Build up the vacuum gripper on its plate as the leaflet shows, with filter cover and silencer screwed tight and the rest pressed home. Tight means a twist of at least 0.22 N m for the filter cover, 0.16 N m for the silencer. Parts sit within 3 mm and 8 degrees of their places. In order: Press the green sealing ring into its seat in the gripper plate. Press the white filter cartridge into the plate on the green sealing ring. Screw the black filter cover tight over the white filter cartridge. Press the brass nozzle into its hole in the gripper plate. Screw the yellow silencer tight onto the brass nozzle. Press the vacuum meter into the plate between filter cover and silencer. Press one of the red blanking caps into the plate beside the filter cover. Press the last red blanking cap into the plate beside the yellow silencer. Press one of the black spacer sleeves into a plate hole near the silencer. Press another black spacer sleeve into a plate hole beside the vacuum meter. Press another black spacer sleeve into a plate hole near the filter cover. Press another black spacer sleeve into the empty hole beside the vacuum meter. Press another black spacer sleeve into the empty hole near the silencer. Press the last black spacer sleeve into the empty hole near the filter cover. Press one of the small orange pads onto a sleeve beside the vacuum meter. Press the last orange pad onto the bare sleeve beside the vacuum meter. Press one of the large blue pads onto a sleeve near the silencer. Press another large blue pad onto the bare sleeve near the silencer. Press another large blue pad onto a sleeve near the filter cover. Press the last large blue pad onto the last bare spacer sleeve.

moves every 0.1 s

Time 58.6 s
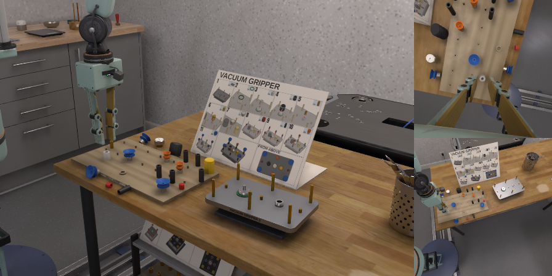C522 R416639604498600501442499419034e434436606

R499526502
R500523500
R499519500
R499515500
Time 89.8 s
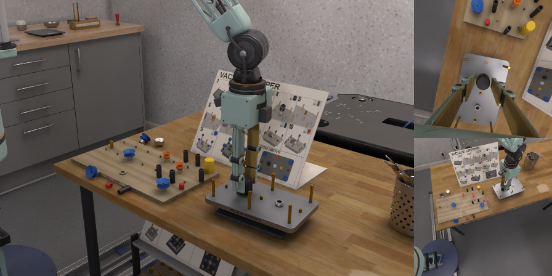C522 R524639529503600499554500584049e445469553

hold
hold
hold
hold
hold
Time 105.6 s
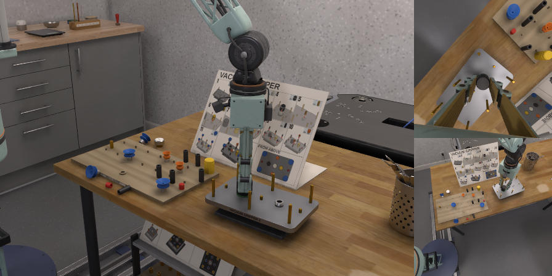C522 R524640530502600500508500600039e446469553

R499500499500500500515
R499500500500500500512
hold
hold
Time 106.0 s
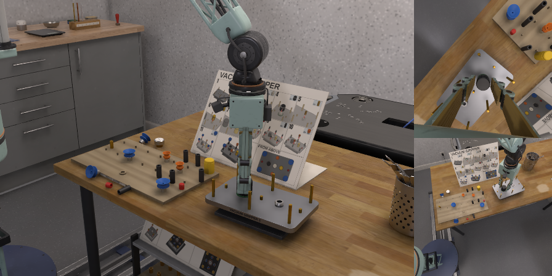C522 R523640529503600500508500600052e446469553

R501499500500497500500
R501499500500483500500
R500500500500467500500
R500500500500458500500
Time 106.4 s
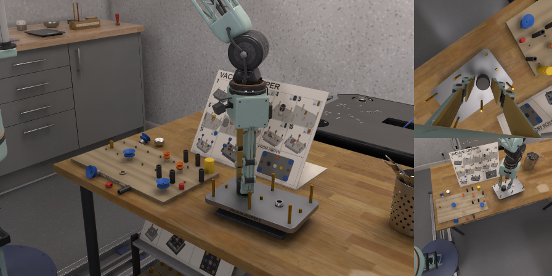C522 R524640529503600500485500599052e446469553

R500500500500457500500
R500500500500458500500
R500500500500458500500
R500500500500458500500
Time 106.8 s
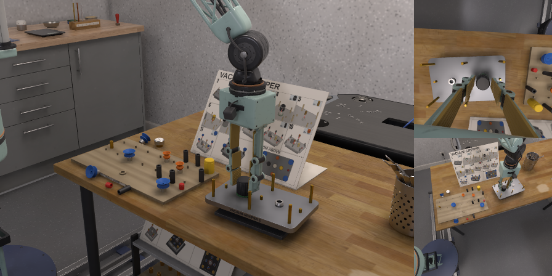C522 R524640529502600502425500566052e446469553

R500500500500457500500
R500500500500457500500
R500500500500458500500
R500500500500458500500
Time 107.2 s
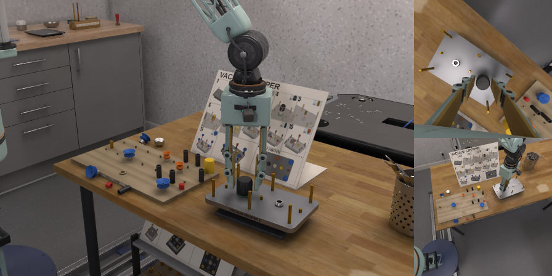C522 R524640529501600502402500517052e446469553

R500500500500458500500
R500500500500458500500
R500500500500458500500
R500500500500458500500
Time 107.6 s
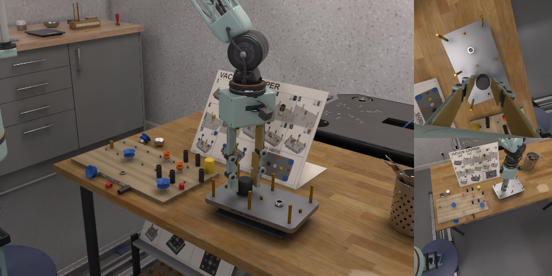C522 R524639529499600502410500457052e445469553

R500501500500458500500
R500500500500458500500
R500500500500457500500
R500500500500457500500
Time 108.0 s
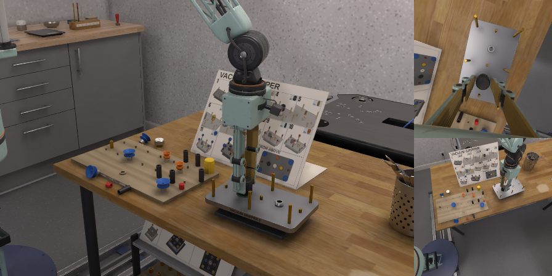C522 R524640529498600501458500409052e446469553

R500500500500458500500
R500500500500458500500
R500500500500458500500
R500500500500458500500
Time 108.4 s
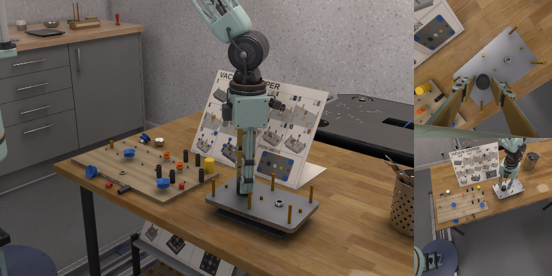C522 R524640529498600500511500401052e446469553

R500500500500458500500
R500500500500458500500
R500500500500458500500
R500500500500458500500
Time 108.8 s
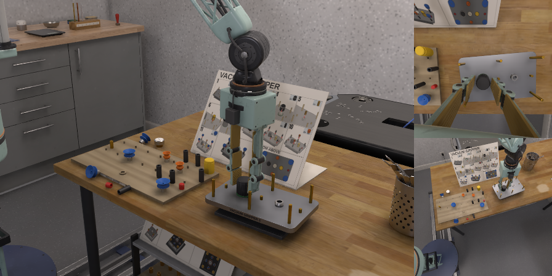C522 R524640530498600499566501425052e446470553

R500500500500458499500
R500500500500458499500
R500500499500458500500
R500500500500458500500
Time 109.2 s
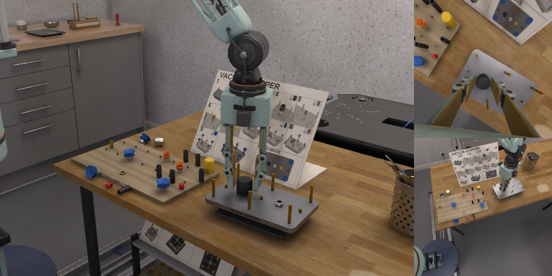C522 R524640529500600498599500485052e446469553

R500500500500457500500
R500500500500457500500
R500500500500458500500
R500501500500458500500
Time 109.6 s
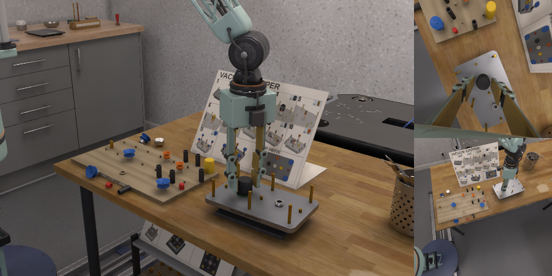C522 R524640530501600498589500545052e446469553

R500500500500458500500
R500500500500458500500
R500500500500467500500
R500500500500483499500
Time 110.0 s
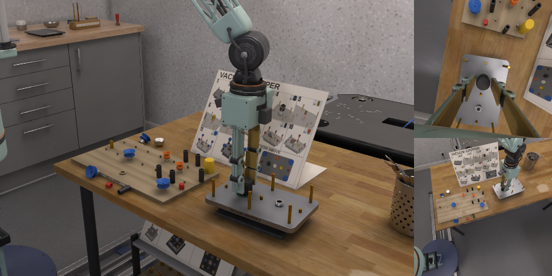C522 R524640529502600499554500584052e446470553

hold
R500500500500501500500
hold
hold
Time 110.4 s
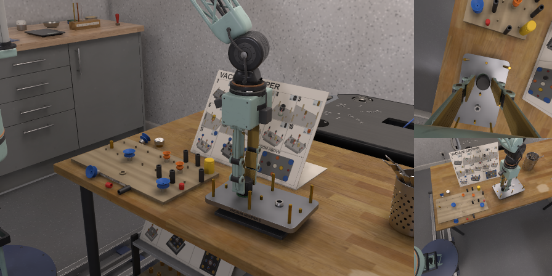C522 R524640530502600499554500584052e446469553

R500499500500500500476
hold
R500500500
hold
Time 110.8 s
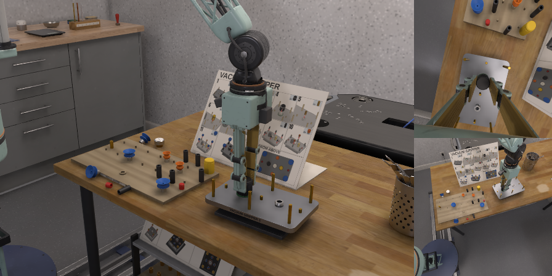C522 R524639530502600499554500584039e446469553

hold
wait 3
R499501500500515500500
R500501500500531500500
R500501500500538500500
